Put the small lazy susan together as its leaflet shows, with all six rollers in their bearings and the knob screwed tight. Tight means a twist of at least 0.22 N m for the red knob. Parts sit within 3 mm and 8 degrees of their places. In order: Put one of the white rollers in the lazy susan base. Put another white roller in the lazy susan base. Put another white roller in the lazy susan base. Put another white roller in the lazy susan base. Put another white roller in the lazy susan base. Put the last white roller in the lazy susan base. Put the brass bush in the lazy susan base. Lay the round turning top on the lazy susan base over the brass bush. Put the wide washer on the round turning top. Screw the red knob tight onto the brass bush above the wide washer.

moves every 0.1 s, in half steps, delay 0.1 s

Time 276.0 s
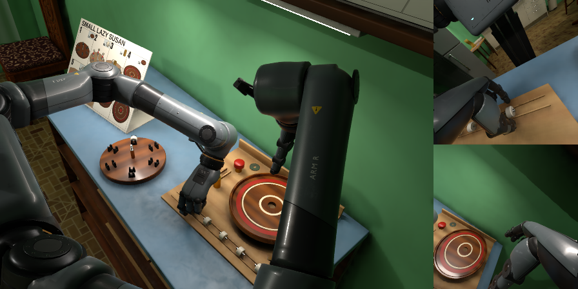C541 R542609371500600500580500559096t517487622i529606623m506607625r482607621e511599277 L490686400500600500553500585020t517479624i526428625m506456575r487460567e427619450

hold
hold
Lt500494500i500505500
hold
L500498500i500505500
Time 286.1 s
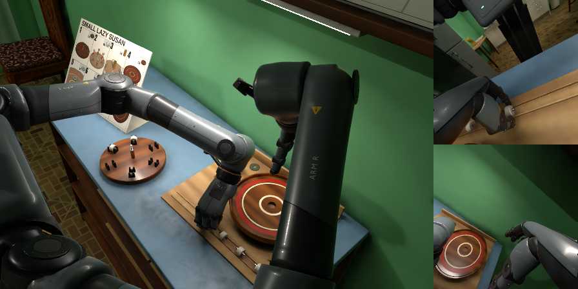C541 R542609371500600500580500559096t517487622i529606623m506607625r482607621e511599277 L500687389500600500552500585010t517473624i525437626m506456575r487460566e437620438

Lt501493498i500508497m500500499r500500499
Lt502487496i499514494m500500497r500500497
Lt502483495i498516493
L500496500i499516494m500500497r500500497
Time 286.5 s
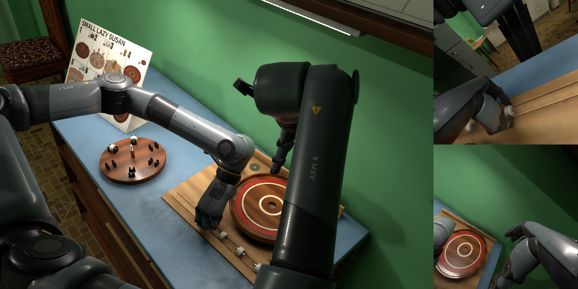C541 R542609371500600500580500559096t517487622i529606623m506607625r482607621e511599277 L500687389500600500552500585007t516471623i525439625m506456573r487460565e437620438

L500488500m500500497r500500497
L500472500500502500500t504484496m500500497
L499454502500504500500m500500497r500500497
L487434509500512500500e494464513
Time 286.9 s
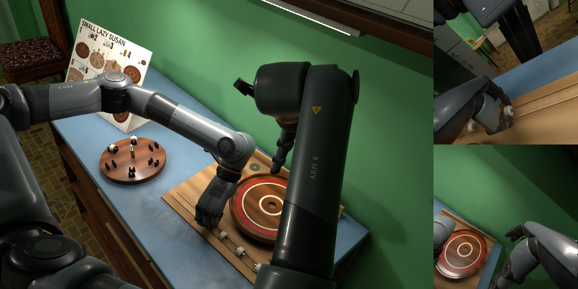C541 R542609371500600500580500559096t517487622i529606623m506607625r482607621e511599277 L500684389500600500553500585006t515471623i525440625m506456569r487460561e437619439

L471424517500518500500m500500497r500499497e485458524
L447438535500520500500e467464541
L425462552499522502500t505485495m500500497r500499498e446480556
L414482559499522502500e435490559
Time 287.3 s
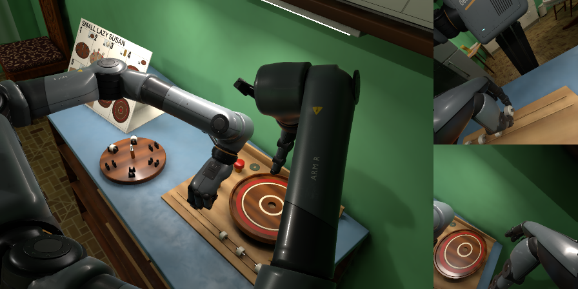C541 R542609371500600500580500559096t517487622i529606623m506607625r482607621e511600277 L494670393501600500562499578006t515471623i525440625m506456566r487459558e433611445

L411494563499522502500e432488556
L412502561501522503500m500499499r500499499
L414504559501522503500
L414500562501524503500
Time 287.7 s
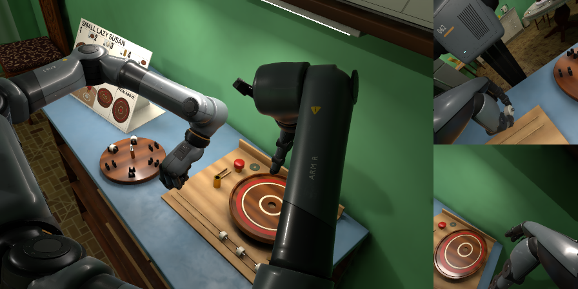C541 R542609371500600500580500559096t517487622i529606623m506607625r482607621e511600277 L476668406501600500574499567006t516471623i525440625m506456564r487458557e418609457

L413498564501524503500e423484532
L411500563499522502500e418482529
L414506559499522502500e420484523
L417514557501522503500
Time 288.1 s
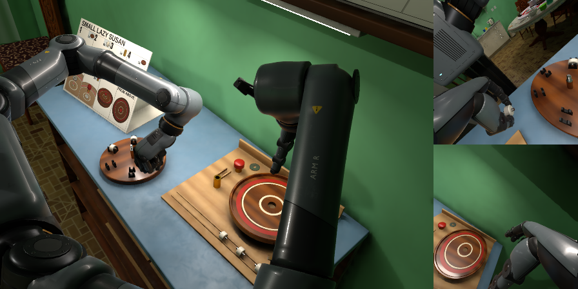C541 R542609371500600500580500559096t517487622i529606623m506607625r482607621e511599277 L457667419501600500584499554007t516471623i525440625m506455564r486458556e401606464

L428520552502520501500
L450534535502516501500
L474544519501514503500
L490538508
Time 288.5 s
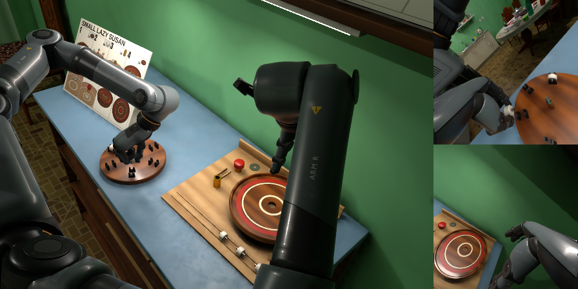C541 R542609371500600500580500559096t517487622i529606623m506607625r482607621e511600277 L442672430501600500591499541007t516471623i525440625m506455564r486458556e387605467

L499526502
L501512498
hold
hold
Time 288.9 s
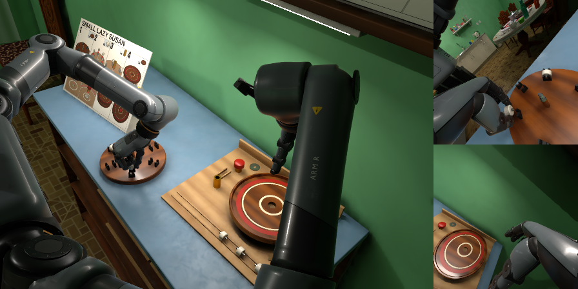C541 R542609371500600500580500559096t517487622i529606623m506607625r482607621e511600277 L441678431500600500593500538007t516471623i525440625m506455564r486458556e387608467

L500500500
hold
L502504501501494498500
L503506499503490499500
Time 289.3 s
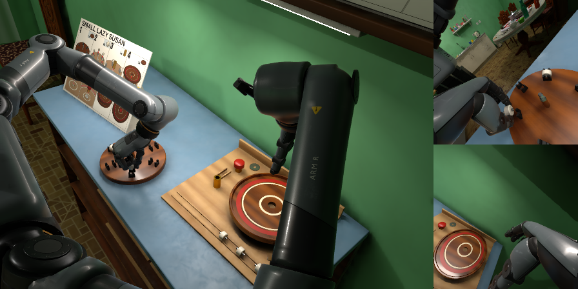C541 R542609371500600500580500559096t517487622i529606623m506607625r482607621e511600277 L441678431500600500592500538007t516471623i525440625m506455564r486458556e388608467

L501510498502492501500
L501516498
L500518500
L500516500
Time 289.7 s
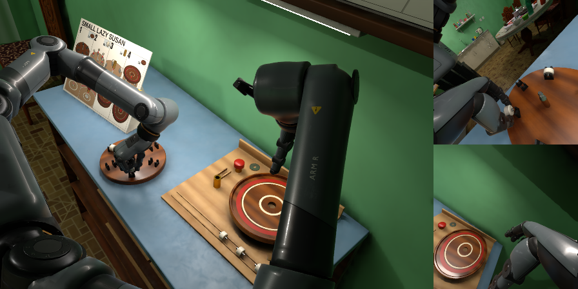C541 R542609371500600500580500559096t517487622i529606623m506607625r482607621e511600277 L442681431499600501590500543007t516471623i525440625m506455564r486458556e388609467

L500514500
L500512500
hold
L500502500
